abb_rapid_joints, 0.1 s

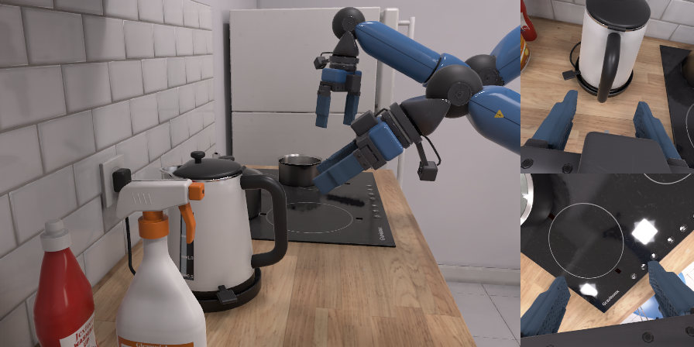R joints 0 45 73 1 -112 -140, 680 -216 228, 9 1 -100, -63 -77 -7, 94. L joints -2 17 100 1 -64 -1, 697 196 204, 80 -3 -60, -4 -100 0, 70. Torso joints 819. Camera 692 904 401, 15 -95 -26, -99 -15 -1
T_ROB_R: MoveAbsJ [0.2,44.5,73.4,0.5,-112.5,-140.5], vmax, fine, tool0;
T_ROB_R: g_MoveTo 94.0;
T_ROB_L: MoveAbsJ [-1.6,16.5,100.0,0.7,-63.6,-0.5], vmax, fine, tool0;
T_ROB_L: g_MoveTo 69.9;
Set_torso [819.0];

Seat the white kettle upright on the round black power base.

Stop;
